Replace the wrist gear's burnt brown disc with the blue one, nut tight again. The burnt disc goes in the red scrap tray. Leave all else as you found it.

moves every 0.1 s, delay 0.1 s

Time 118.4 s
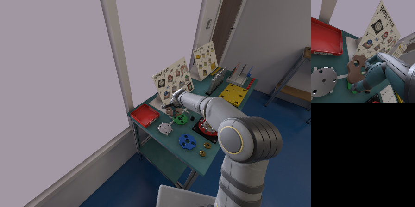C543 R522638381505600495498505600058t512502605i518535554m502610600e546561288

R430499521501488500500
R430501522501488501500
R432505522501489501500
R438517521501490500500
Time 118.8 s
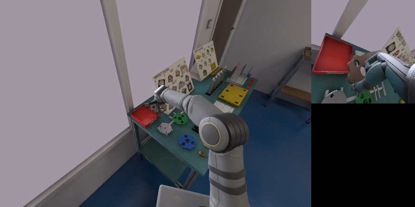C543 R499638388506600496485504599058t512502605i518535554m502610600e539568297

R447530518501491500500
R464541513
R481546507e488529516
R494541503
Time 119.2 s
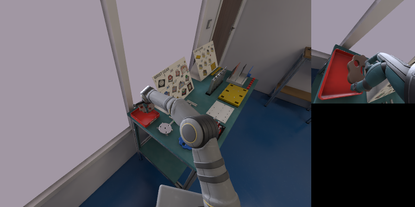C543 R481646394506600497475504597058t512502605i518535554m502610600e529580306

R500533500
R501521500
hold
hold
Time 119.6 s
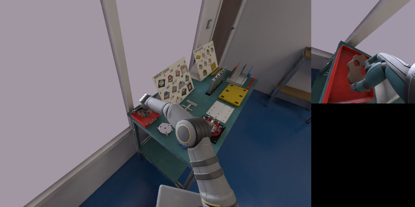C543 R480658395506600498474504597058t512502605i518535554m502610600e528586309

hold
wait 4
R501498499
hold
hold
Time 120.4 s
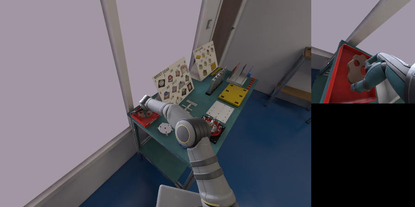C543 R480659394506600498474504597058t512502605i518535554m502610600e528586309

hold
R501505503499500498500
R500512505499500497500
R500519505499500497500
R501521504
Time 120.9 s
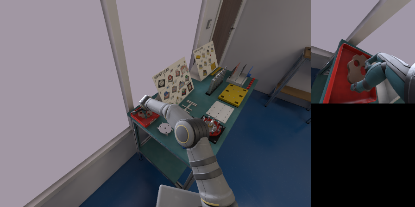C543 R480660395507600497474505597058t512502605i518535554m502610600e527588309

R502519502500500499500
R502515500
R501509500
hold
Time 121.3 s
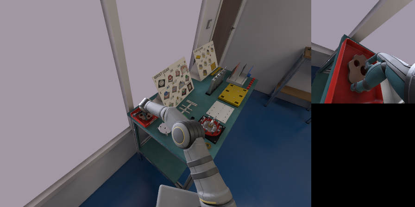C543 R480667396509600497475506597058t512502605i518535554m502610600e525592311

hold
hold
hold
Rt504499502m500506496
Rt507502502m500508495
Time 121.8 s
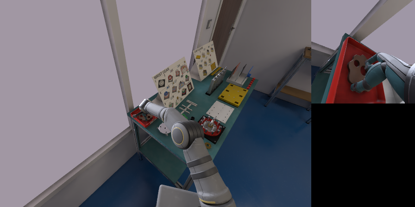C543 R480668396509600497475506597058t512502605i518535554m502610600e525593311

Rt507502502m500508495
Rt505496500m500503498
Rt500489498m500498501
Rt494483495m500496503
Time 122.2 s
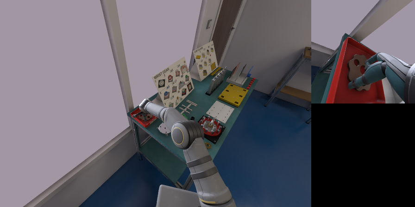C543 R480668396509600497474506597062t519502607i518535554m502618595e525593311

Rt494491498m501497502
Rt496498500m501499501
Rt498503501m501500500
hold
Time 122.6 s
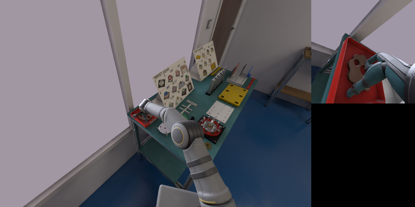C543 R480668396509600497475506597071t513491604i518535554m503615598e525593311

Rm501500500
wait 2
R500494499
R500486499
R500475500
R502465500500501500500
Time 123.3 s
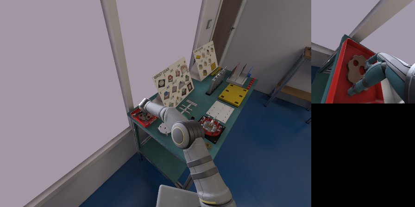C543 R479666396509600497475505597070t513492604i518535554m503615598e525592311

R510459494500507500500
R520458486499516500500
R533467476499526500500
R542479469499534501500
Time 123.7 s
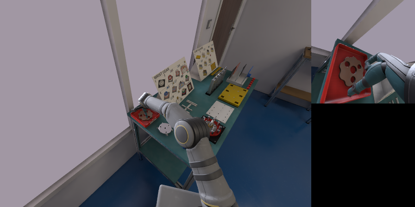C543 R483654394509600496484506599070t513492604i518535554m503615598e527585308

R549490464500539501500
R553496462500542500500
R554499461500543500500
R554499461500543500500
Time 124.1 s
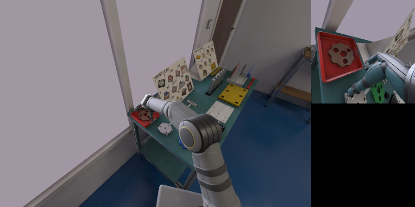C543 R497650383505600493524506597070t513492604i518535554m504615598e527572299

R554500462500543500500
R555500462500543500500e508485484
R554501462500543500500
R554500463500543500500
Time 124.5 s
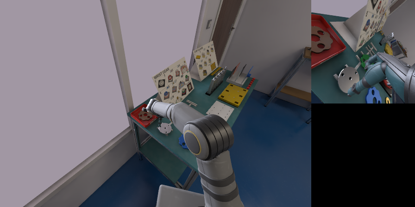C543 R515650369500600492570506572070t513492604i518535554m504615598e529564290

R553500463500543500500
R553501463499543500500
R553504463499543500500
R551510464500542500500
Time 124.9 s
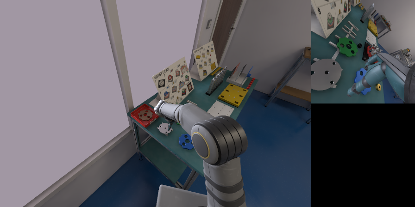C543 R529650359496600493592506538070t513492604i518535554m504615598e531561288

R542520470500534500500
R531528476500525499500
R519530485499515500500
R510527492
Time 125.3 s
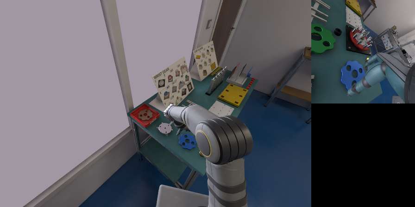C543 R541656350494600495600506503070t513492604i518535554m504615598e533561287

R505518496
hold
hold
hold
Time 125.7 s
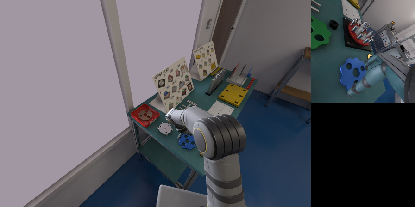C543 R543662349493600495600507499070t513492604i518535554m504615598e533563290

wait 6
Rt501496499m500504497
hold
Rt500496499
hold
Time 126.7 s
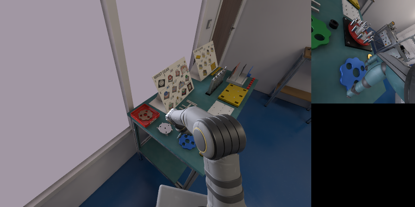C543 R543662349493600495600506499076t513488603i518535554m504618595e533563290

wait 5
R500506502501500499500
R499512503
R499517504
R499517503
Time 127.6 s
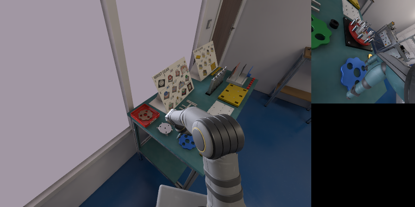C543 R543664349494600495600506499077t513488603i518535554m504618595e533564291

R500515502
R500511501
R501507500
hold
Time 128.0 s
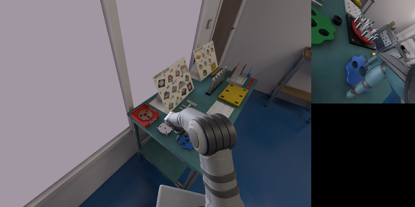C543 R542669350495600495600505499077t513488603i518535554m504618595e531567294

hold
hold
hold
Rt499508502m500491506
hold
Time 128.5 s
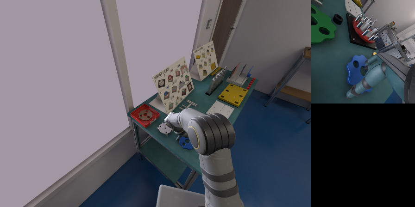C543 R543669350494600496600506499076t513488603i518535554m504618595e531567295

Rt500508501m499490506
Rt500506501m499490505
Rt501506500m499490505
Rt500507500m500490504
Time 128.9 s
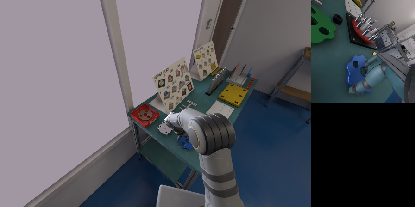C543 R543669350494600496600505499063t512496604i518535554m503608602e531567295

Rm500490504
Rt500509500m500490504
Rt499512500
Rt499515500
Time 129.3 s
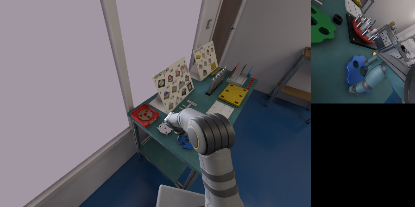C543 R543669350495600495600505499060t513498604i518535554m502607602e531567295

Rt498517500
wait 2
R501494500
R500487500
R500473499
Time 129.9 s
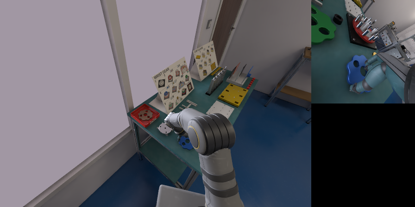C543 R543669350494600495600506499059t512500604i518535554m502608601e531567294

R500460499
R501446499500499500500
R502438501500497500500
R509441505500491500500
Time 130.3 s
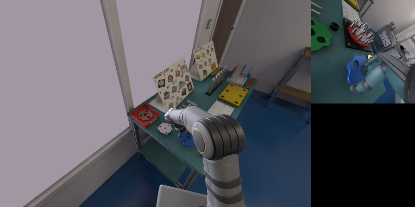C543 R542659349494600496600506499059t512501604i518535554m502609601e533562289

R517450509499485500500
R524463512499480500500
R528475514500477500500
R529484514500475499500
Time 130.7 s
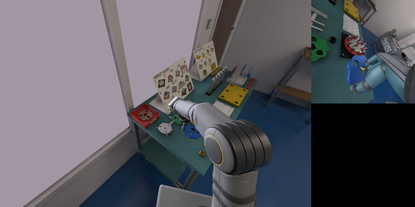C543 R546642352495600495599506512059t512501604i518535554m502609601e537557281

R530491514500474499500
R530495514500474500500
R530496514501474500500
R529497514501475500500
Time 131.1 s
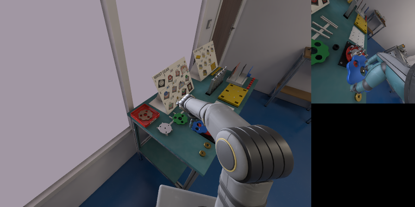C543 R556638356497600493592506539059t512501604i518535554m502609601e540555277

R529497514501475500500
R529498514500475500500
R529499514500474500500
R530499514501474500500
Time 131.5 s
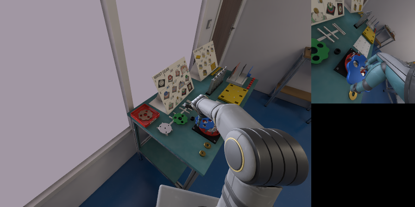C543 R565638361498600493577506563059t512501604i518535554m502609601e543554275

R530499514501474500500
R530499514501474500500
R529500514501474500500
R529503514501474500500
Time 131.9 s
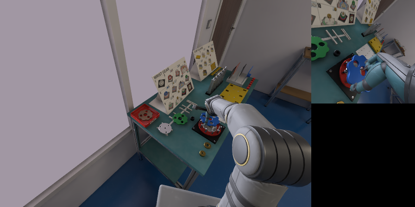C543 R574638365500600492556506582059t512501604i518535554m502609601e548555277

R528507513501476500500
R522516510501482500500
R514524506501488500500
R507527503
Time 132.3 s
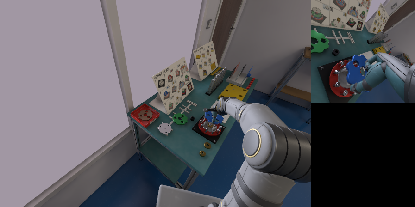C543 R583640369502600493533506594059t512501604i518535554m502609601e556557279

R502524501
R501516499
R500508499
hold
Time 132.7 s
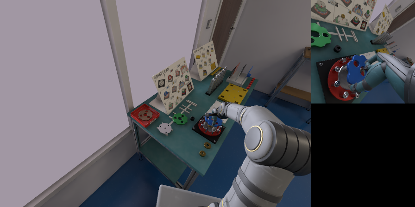C543 R584648370502600494528506596059t512501604i518535554m502609601e559560283

hold
hold
R500499500500500499500
R499501500
R498503500499500497500
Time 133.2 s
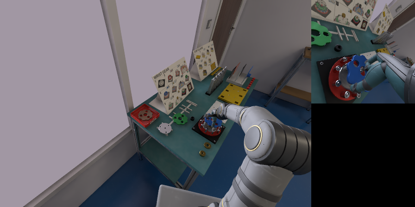C543 R584649370502600494528505596059t512501604i518535554m502609601e559560283

R497505499499500497500
R497505499499500496500
R498505499
R499506500
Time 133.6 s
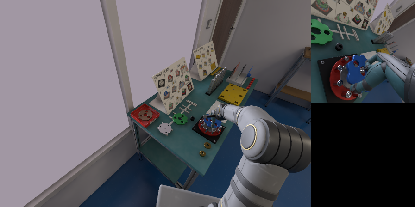C543 R583650370505600493528505596059t512501604i518535554m502609601e557560284

R500506500
R501506500
R501506500
R501506501
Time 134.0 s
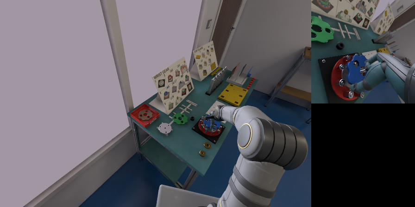C543 R583652370506600493528505596059t512501604i518535554m502609601e556560285

R501506501
R501506501
R500506500
R500506500
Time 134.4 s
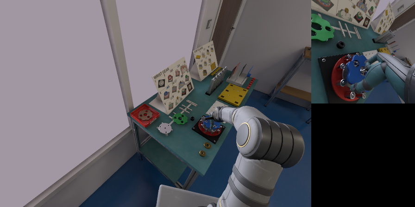C543 R583654370507600493528505596059t512501604i518535554m502609601e556561286

R500506500
R501506500
R501506500
R501506500
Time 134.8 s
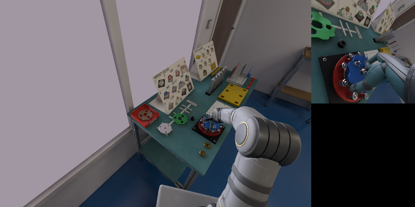C543 R583656370507600493528505596059t512501604i518535554m502609601e556562287

R500506500
R500506500
R500506500
R500506500
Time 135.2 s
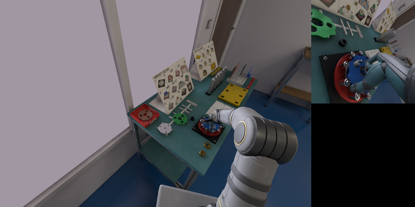C543 R583659370507600493528505596059t512501604i518535554m502609601e557563288

R500506500
R500506500
hold
R501502500
